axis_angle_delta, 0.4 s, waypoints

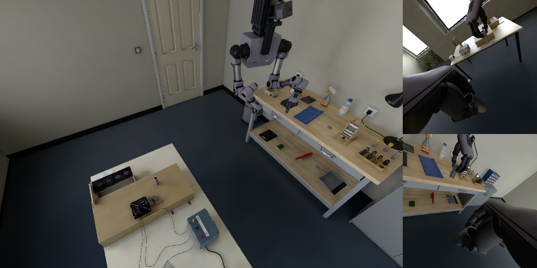R 409 -159 1182, 0 0 -100, 57 82 0, 20, tips 16 30 124, 22 65 125, 5 65 125, -12 43 55, -28 40 50. L 409 161 1182, 0 0 -100, -57 82 0, 20, tips 14 -29 124, 22 -64 125, 5 -64 125, -12 -43 56, -28 -40 50. Base. Camera 1489 -944 2192, -68 19 -71, 28 96 -1

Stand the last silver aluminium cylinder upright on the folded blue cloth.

right position: 0.0 -0.2 0.1; rotation: -0.27 -0.95 -0.15 0.1; gripper: 0.5; thumb: 0.1 1.8 -0.6; index: -0.1 -0.9 -0.2; middle: 0.0 -0.8 -0.3; ring: 0.0 0.0 0.0; little: 0.0 -0.1 0.1
left position: 0.1 -0.2 0.0; gripper: 0.5; thumb: 0.2 -2.1 -0.7; index: -0.1 1.0 -0.3; middle: 0.0 1.1 -0.4; ring: 0.0 0.0 0.0; little: 0.0 0.0 0.0
base: -4.0 12.3 5.7
